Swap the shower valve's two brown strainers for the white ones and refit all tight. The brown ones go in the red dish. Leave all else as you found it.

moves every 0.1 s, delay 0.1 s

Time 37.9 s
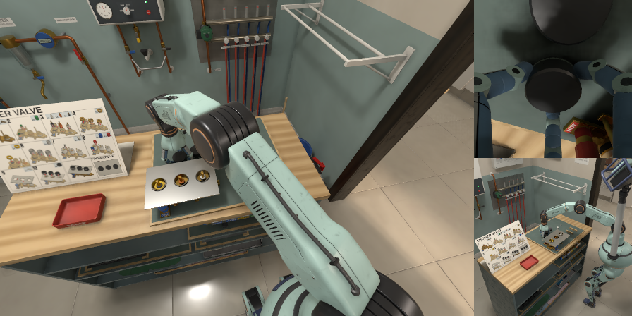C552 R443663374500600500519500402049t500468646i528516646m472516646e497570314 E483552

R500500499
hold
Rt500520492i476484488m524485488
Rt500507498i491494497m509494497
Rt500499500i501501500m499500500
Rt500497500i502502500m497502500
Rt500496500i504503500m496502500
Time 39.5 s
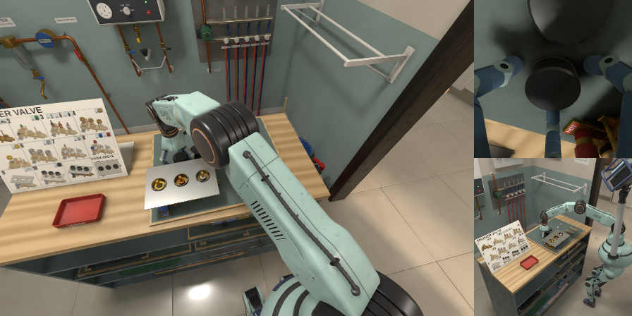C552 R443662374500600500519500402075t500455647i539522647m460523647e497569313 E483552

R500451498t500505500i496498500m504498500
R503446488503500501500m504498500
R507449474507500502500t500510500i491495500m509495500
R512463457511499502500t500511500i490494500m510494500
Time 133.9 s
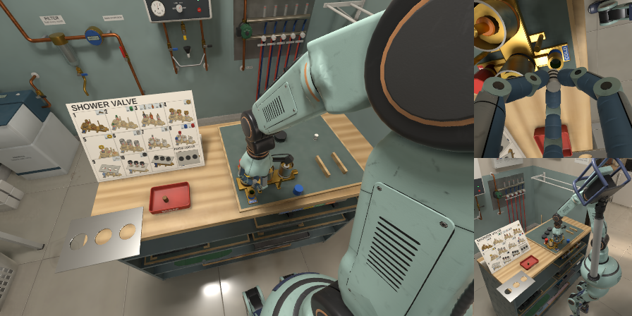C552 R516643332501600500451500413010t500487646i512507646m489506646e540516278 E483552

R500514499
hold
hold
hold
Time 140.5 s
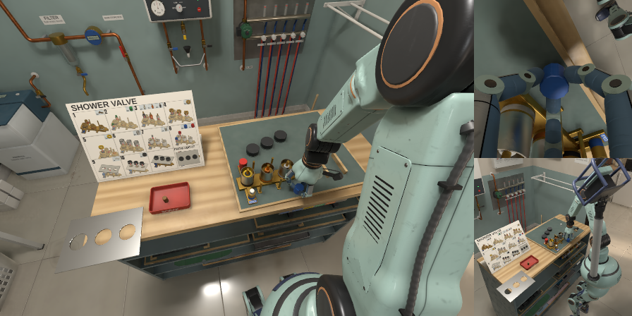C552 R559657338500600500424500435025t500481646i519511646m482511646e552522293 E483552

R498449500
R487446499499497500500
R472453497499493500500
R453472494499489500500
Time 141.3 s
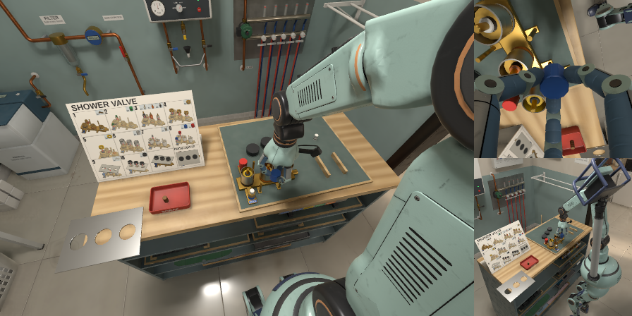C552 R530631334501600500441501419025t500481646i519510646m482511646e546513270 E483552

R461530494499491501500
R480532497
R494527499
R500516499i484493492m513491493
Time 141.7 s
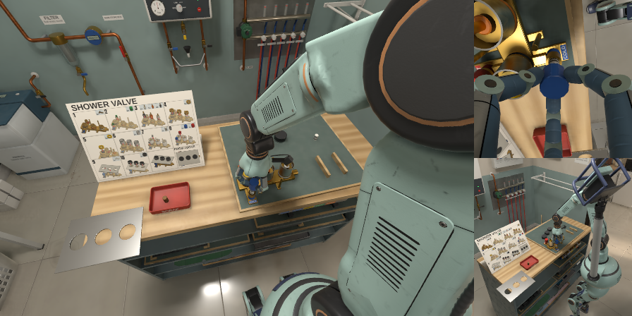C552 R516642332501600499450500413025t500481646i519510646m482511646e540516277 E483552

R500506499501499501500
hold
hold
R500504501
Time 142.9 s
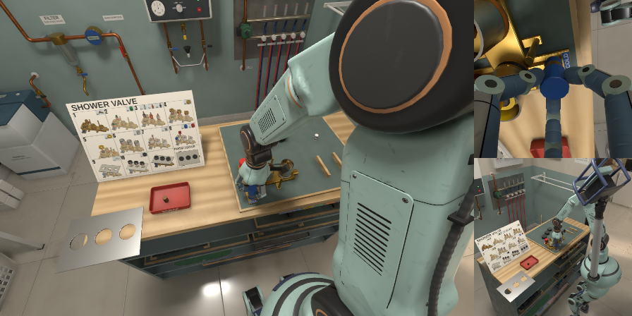C552 R516651332500600500451500413025t500481646i518511646m481511646e537519285 E483552

Rt500506498i493495497m508495497
Rt500499500i500499500m501500500
Rt500498500i502501500m498501500
Rt500496500i503502500m497502500
Rt500493500i505503500m496502500
R500501500m495502500
Ri502501500m498501500
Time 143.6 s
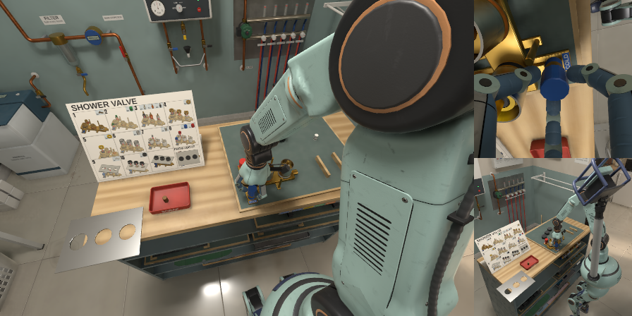C552 R516651332500600500451500413036t500475646i523514646m477514647e537519285 E483552

hold
R500494500t500499500
R499485500
R498481499
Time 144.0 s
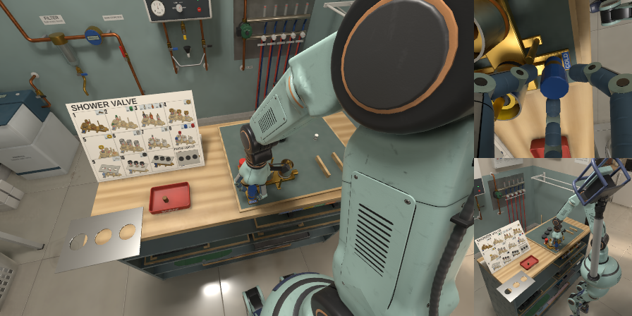C552 R516650332500600500451500413040t500472646i524515646m476514647e537519284 E483552

R498486498
R498492499499497500500t500511500i491494500m510494500
R499497500499492500500
R500499501500488500500t500512500i491494500m510494500
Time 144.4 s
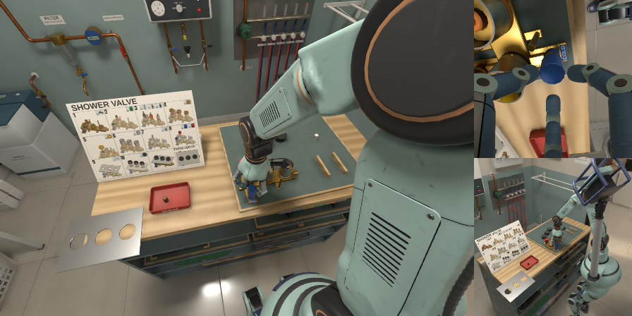C552 R515644331500600499454500411030t500477647i520512646m480512647e539517280 E483552

R500500500500486500500t500503499i496498499m505497498
R500500499500486500500t500514493i482490490m518489489
R500500500500486500500t500503500i497498500m503498500
R500500500500487500500
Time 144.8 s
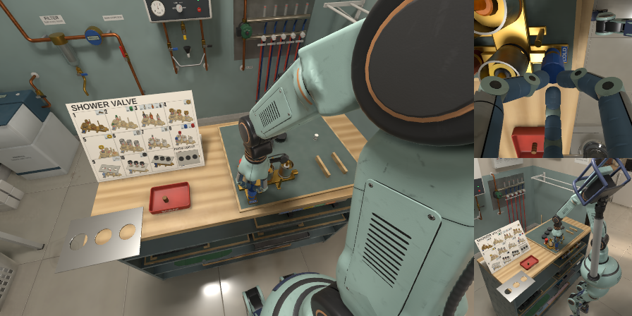C552 R515644331500600500473500404001t500490643i507505642m493504642e539517280 E483552

R500500500500487500500t500501500i497498499m503499499
R500500500500486500500t500517490i479488485m521488485
R500500500500486500500t500504499i495497498m505497498
R500500500500487500500t500509496i489494493m512494493
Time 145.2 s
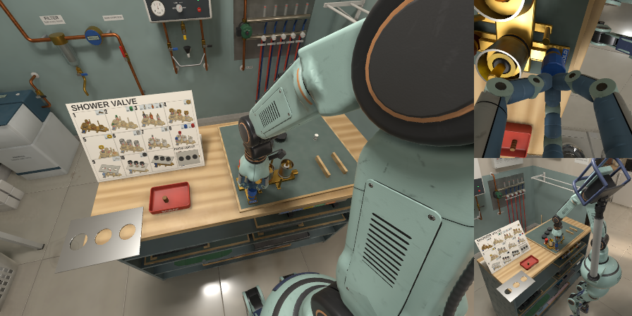C552 R515644331501600500493500400000t500492643i506503642m495503643e539517280 E483552

R500500500500487501500t500513492i483491488m518490487
R500500500500486501500t500496502i504503503m495503503
R500500500500486500500
R500502500500490500500
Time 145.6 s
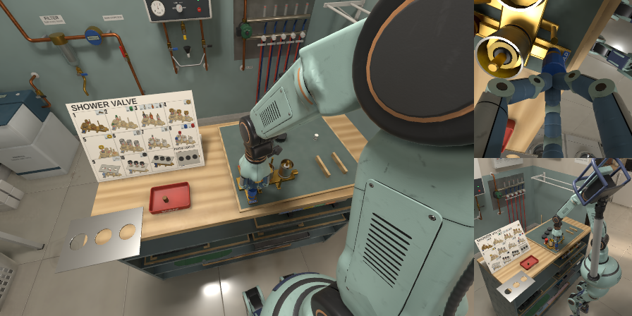C552 R515644331500600500513500401001t500491645i507504644m493504644e539517280 E483552

R500506500t500498501
R500508500500499500500
R500508500
R500506500
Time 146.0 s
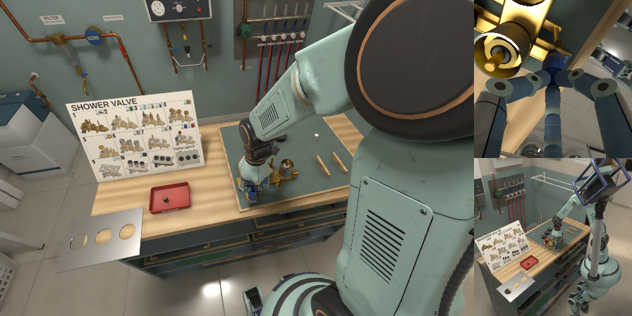C552 R515646332500600500520500402007t500488646i510506646m490506646e538517281 E483552

hold
Rt500499501i501501501
hold
Rm499501501
R500506499t500498501
Ri502501501
R500507499499513499500
R500507500499535499500
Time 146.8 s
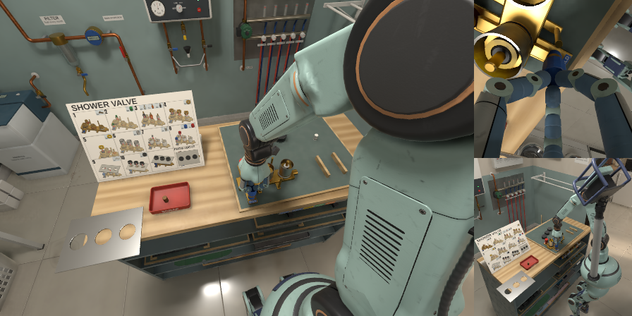C552 R515647332500600500520500402007t500488646i510506646m490506646e538518281 E483552

R501507500499550500500t500498502
R501507499500555500500t500497502i502502502m498501502
R500507499500557499500
R500507498499556499500
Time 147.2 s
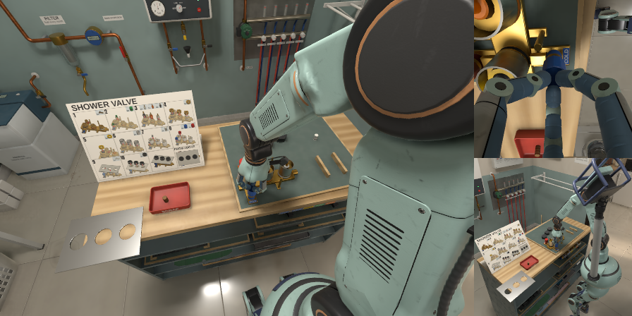C552 R515647332500600500457500409007t500489646i510506646m490506646e538518281 E483552

R500507498499556500500
R500507498499557500500t500497502m497501502
R500507498499557500500i502503502m497502502
R500507498499556500500
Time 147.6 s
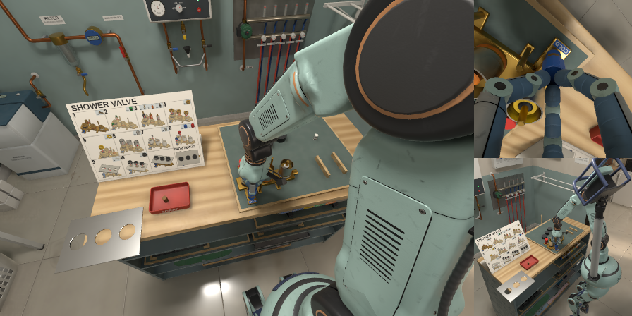C552 R515647332500600501404500471007t500488646i510505646m490505646e538518281 E483552

R499507498499556500500i503504502
R499507498499556500500m497503502
R499507498499556500500t500497502
R498507498500557500500m497503502
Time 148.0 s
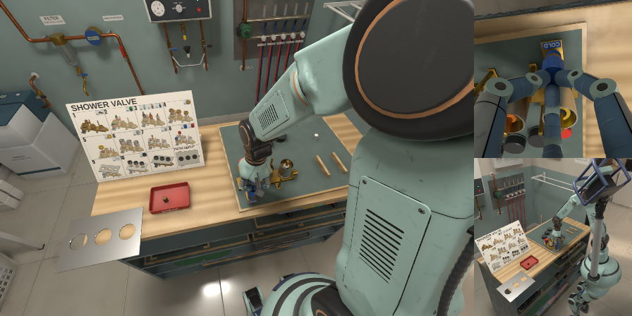C552 R515647332501600500420500559007t500488647i510505646m490505646e538518282 E483552

R498507498500557500500i504504502
R498507499500556500500m497504502
R498508499500556500500t500496502
R498507500500557500500
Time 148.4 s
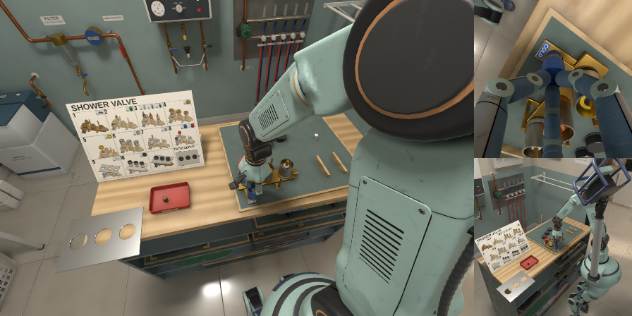C552 R515647332501600500479500598008t500488647i510506646m489506647e538518282 E483552

R498507500500556500500t500495502i505503502
R498507500500557500500
R498507501500556500500
R499507501500557500500t500494502
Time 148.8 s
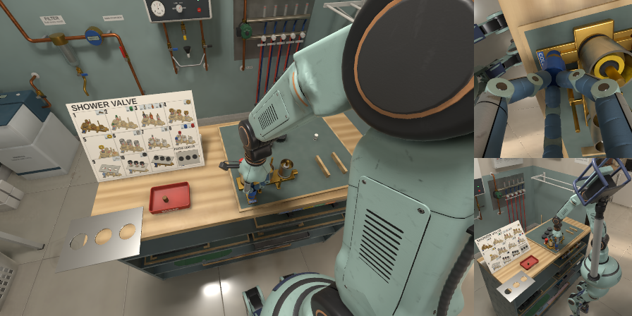C552 R515647332501600499567500575008t500489646i510507646m489506646e538518282 E483552

R499507501501557500500i505502503
R499507501501558500500t500494502
R499507501500557500500t500494502i506502503
R499507501500556500500
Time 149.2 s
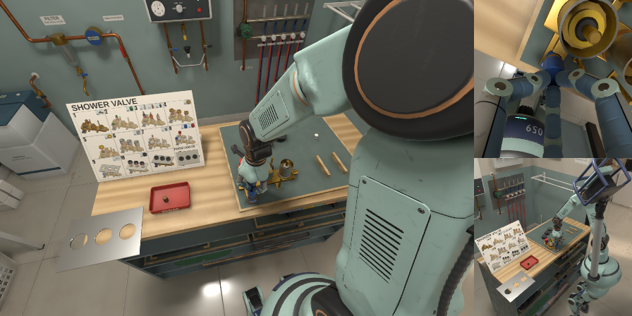C552 R515647332500600500599500510008t500488646i510506646m489506646e538518282 E483552

R499507501500557499500
R500507500500556499500t500494503
R500507500500544500500
R500507500500523500500t500495503i506503503
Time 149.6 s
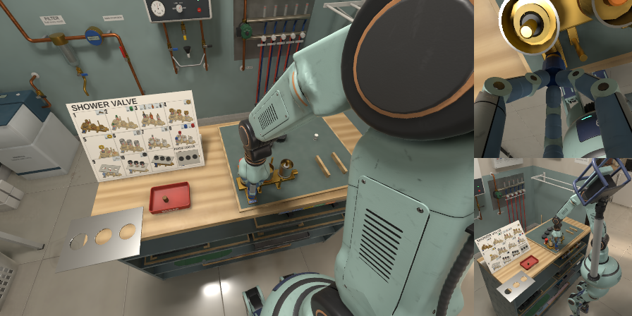C552 R515647332500600500576500435009t500487646i510506646m490507646e538518282 E483552

hold
hold
R500500500
R500493500499497500500m496501503
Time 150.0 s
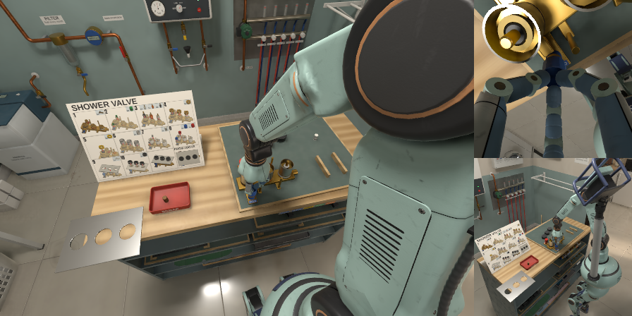C552 R515647332500600500561500421009t500488646i511506646m490507646e538518282 E483552

R500493501499477500500t500499501m497500501
R500496500500456500500t500503498i498499499m501498499
R500499500500446500500t500504498i496498498m503498498
R500500500500446500500t500503498i495498498
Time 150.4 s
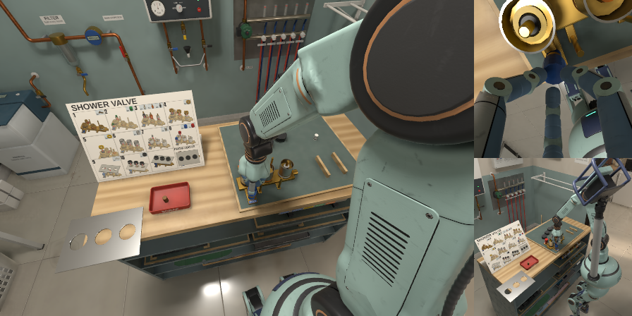C552 R515645331500600500584500446017t500484648i516509649m486508648e539517280 E483552

R500500500500445501500
R500500500499445501500
R500500500500445500500
R500501500500445500500
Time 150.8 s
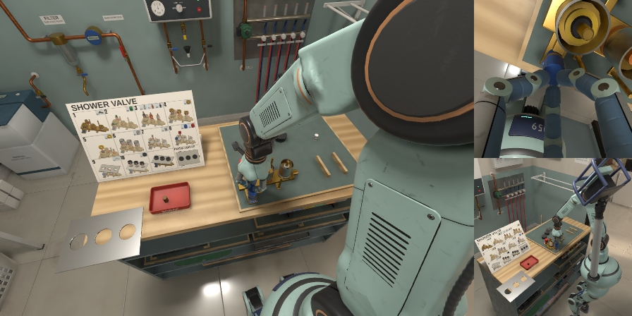C552 R515644331500600499597500525010t500487647i511507647m489506647e539517280 E483552

R500501499499445501500
R500500500499444501500
R500500500500444500500
R500500500500444500500
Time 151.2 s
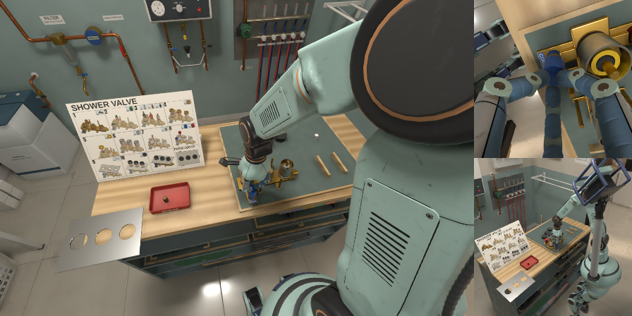C552 R515644331500600499547501588010t500487647i511507647m489506647e539517280 E483552

R500500500500444501500
R500500500500444501500
R501501500500445500500
R500501500500445500500
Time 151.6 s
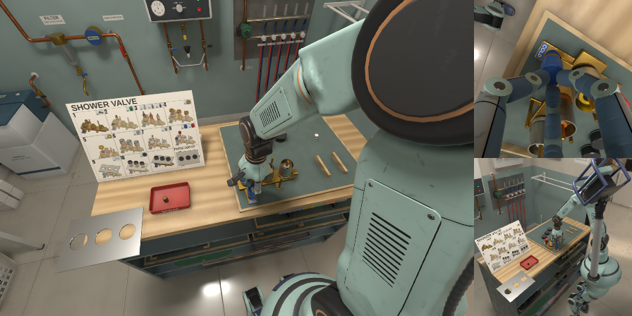C552 R515644331500600500456500590010t500487647i511507647m489506647e539517280 E483552

R500500500499446500500
R500500500499444500500
R500500500500445500500
R500500500500444501500
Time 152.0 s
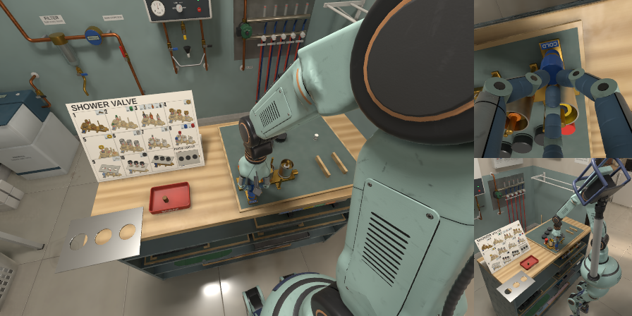C552 R515644331500600499408501539010t500487647i511507647m489506647e539517280 E483552

R500500500500444501500
R500500500500443500500
R500500500500444500500
R500500500500445500500
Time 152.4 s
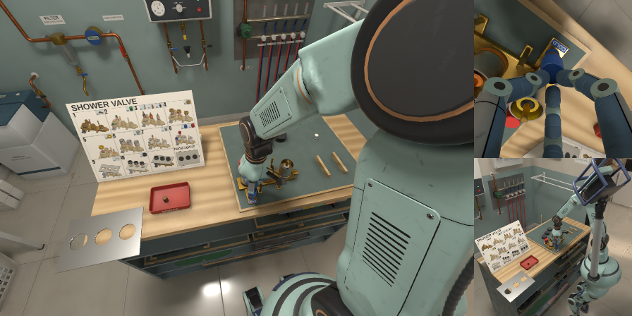C552 R515644331500600500410500457010t500487647i511507647m489506647e539517280 E483552

R500500500500444500500
R500500500500445501500
R500500500499444501500
R500502500500447500500
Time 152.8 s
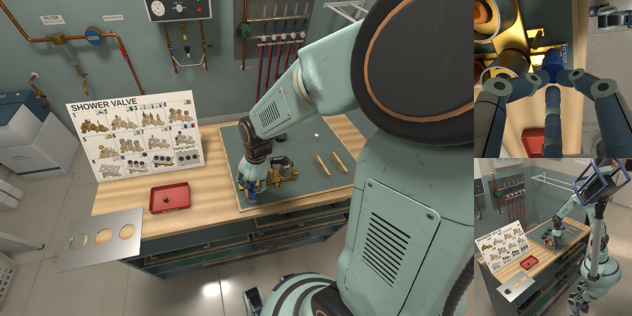C552 R515644331500600500470500405010t500487647i511507647m489506647e539517280 E483552

R500508500500466500500
R500513499500492500500
R500510500500522500500
R500507500500545500500
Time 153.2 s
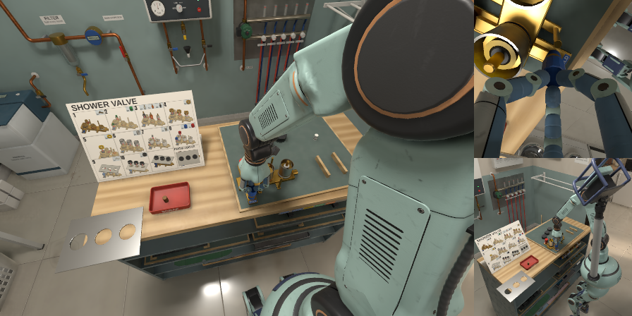C552 R515647332500600499519499402009t500487646i511506647m489506647e538518282 E483552

R500507500500555499500
R500507499500556499500
R500507499500556500500
R501507499499557500500t500501501
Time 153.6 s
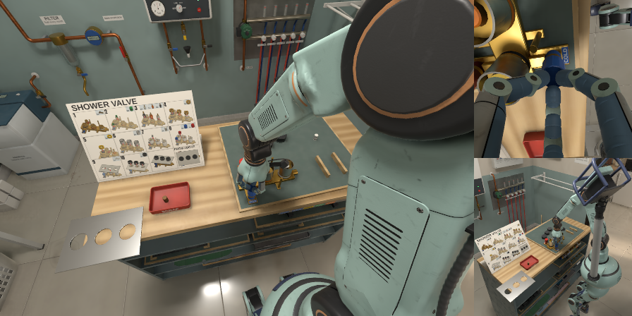C552 R515647332500600500449500414009t500487646i511506646m490506646e538518282 E483552

R500507499499557500500
R500507499499557499500
R500507498499557499500
R499507498500557500500
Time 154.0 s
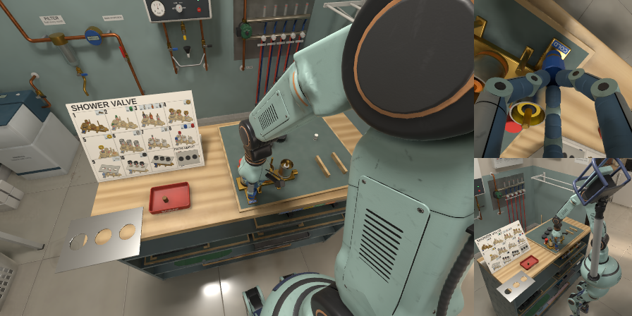C552 R515647332500600500402500480009t500488647i511506647m489506646e538518282 E483552

R499507498500558500500
R499507498499557500500i501501500
R498507499499557500500
R498507499500557500500
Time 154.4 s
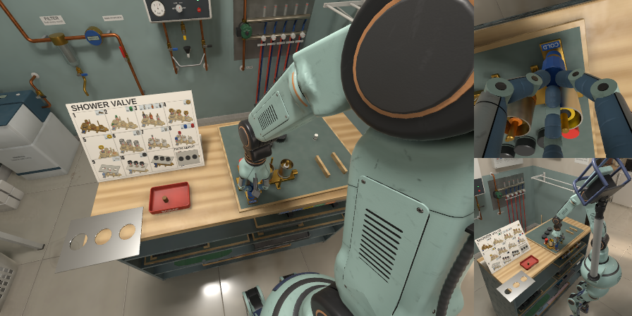C552 R515647332501600500426501567008t500488647i510506646m489506646e538518282 E483552

R498507499500557500500i501500501
R498507499500556501500i501500501
R498507499500557500500m500500501
R499507499500557500500t500499500i502500501
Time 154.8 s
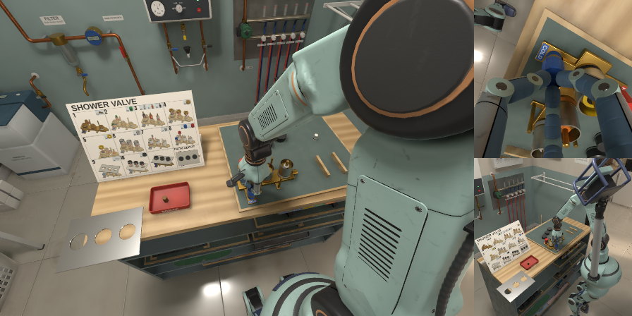C552 R515647332500600499489501599008t500489647i510507646m489506646e538518282 E483552

R499507500500556500500t500498500
R498507500500557500500
R498507499500557500500t500498501
R499507499500558500500t500498501
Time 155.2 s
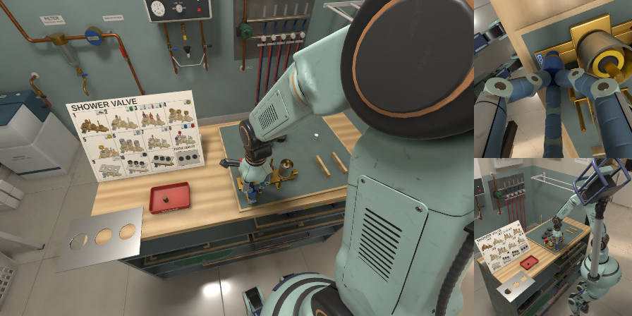C552 R515647332500600500566500575008t500488646i510505646m490507646e538518282 E483552

R499507499500558500500
R499507500500557500500i502502502
R499507500500557500500
R499507500500557499500t500497502m498498502
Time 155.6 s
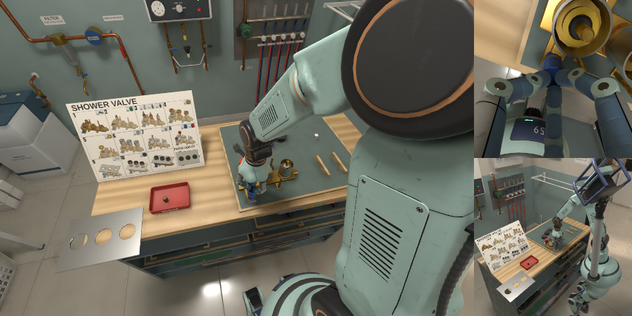C552 R515647332500600500600500502008t500488646i511505646m490507646e538518282 E483552

R499507500500557499500
R499507500500554500500
R499507500500533500500i502503502m497497501
R499507500500514500500
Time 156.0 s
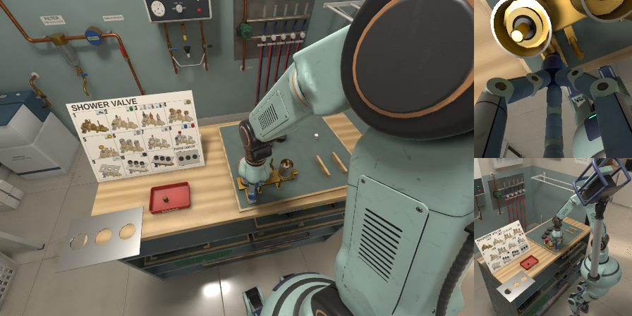C552 R515647332500600500570500429008t500488646i511505647m491507647e538518282 E483552

Rm496497501
Ri502504502
R499506500t500496502
R499499500m495497501
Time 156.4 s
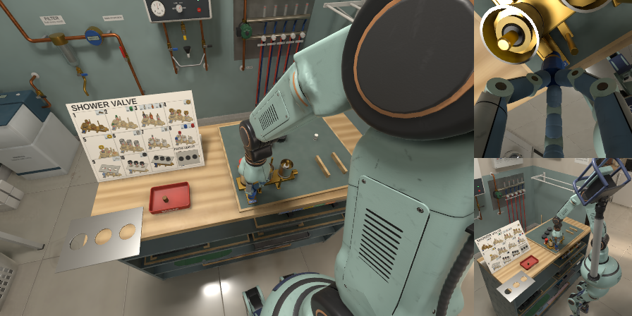C552 R515647332500600500561500421008t500488646i511505647m490507647e538518282 E483552

R499493500499497500500i502504502
R499493500500477500500t500498500i501502500m499500500
R500496500500456500500t500502499i499499499m502502500
R500499500500447500500i499498498m503502499
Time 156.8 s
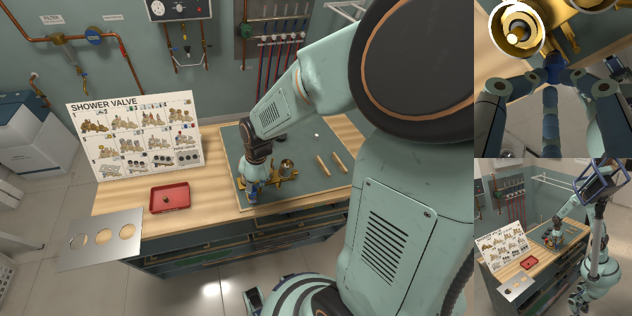C552 R515645331500600500572500431014t500485648i512509648m486504647e539517280 E483552

R500500500500445501500t500502499i499498499
R500500500499444501500
R500500500499444500500
R500501500500444500500
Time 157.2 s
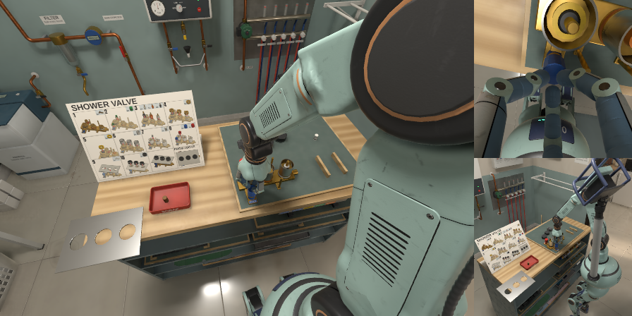C552 R515645331500600499600500504010t500487647i511507647m489506647e539517280 E483552

R500501500500444501500
R500500500500445501500
R500500500500445500500
R500500500500445500500
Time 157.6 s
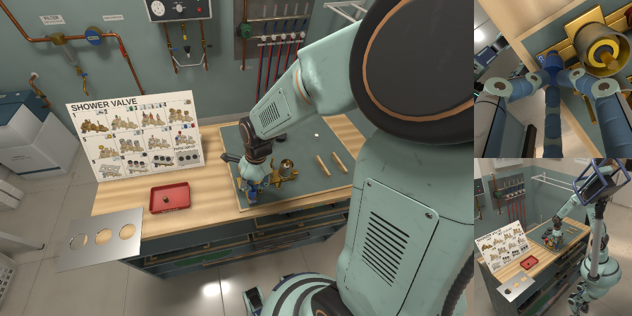C552 R515645331500600500564500577009t500487647i511507647m489506646e539517280 E483552

R500500500499444500500
R500500500499445501500
R500501500499444501500
R500501500500444500500
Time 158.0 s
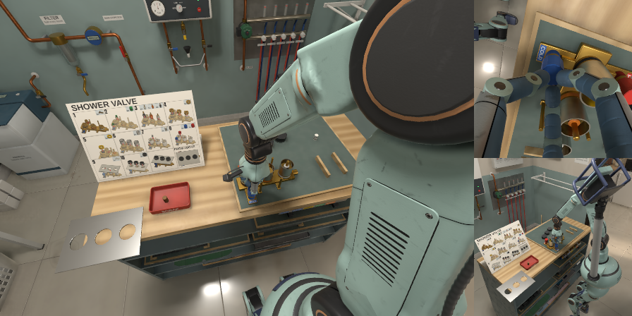C552 R515645331500600499486501599009t500487647i511507647m489506646e539517280 E483552

R500500500500445500500
R500500500500445500500
R500500500500444501500
R500500500500443501500
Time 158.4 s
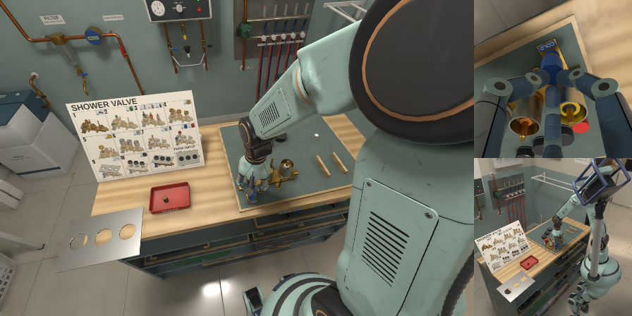C552 R515645332500600500418501557009t500487647i511507647m489506646e539517280 E483552

R500500500500445500500
R500500500500445500500
R500500500500443500500
R500500500500445500500
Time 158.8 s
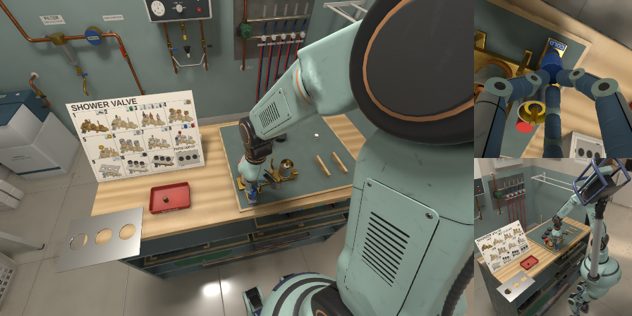C552 R515645331500600500406500466009t500487647i511507647m489506646e539517280 E483552

R500500500500445500500
R500500500499444500500
R500500500499444500500
R500500500500444501500
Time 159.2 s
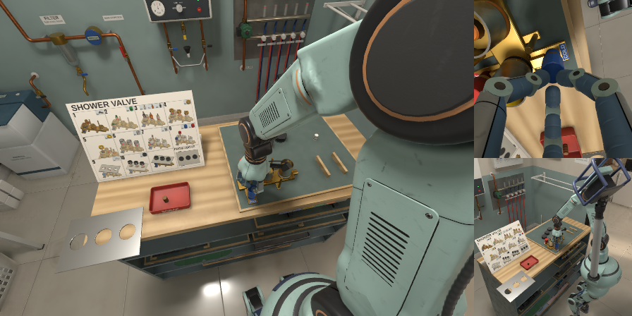C552 R515645332500600499451500413009t500487647i511507647m489506646e539517280 E483552

R500502499500448501500
R501508499500468500500
R500513500500492500500
R500510500500521500500
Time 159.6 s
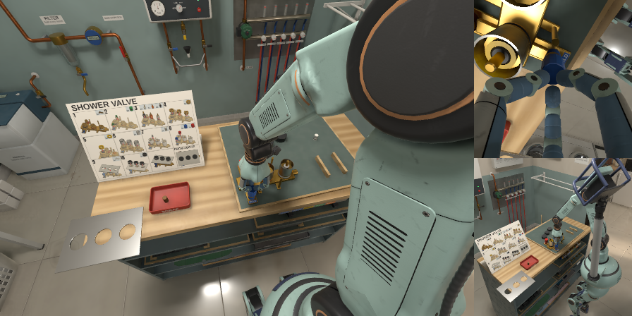C552 R515646331500600499518499402009t500487647i511507647m489506646e538517281 E483552

R500507500500544500500
R500507500500554500500
R500506500500557499500
R500506499499557499500m499500501
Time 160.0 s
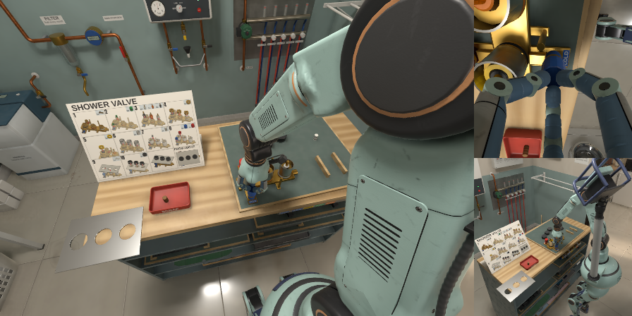C552 R515647332500600500468500405009t500488646i511506646m490506646e538518282 E483552

R500506499499557500500
R500506499500558500500
R500507499500558500500t500503499i495498498m504498498
R500507499499557500500t500507497i491495495m508495495
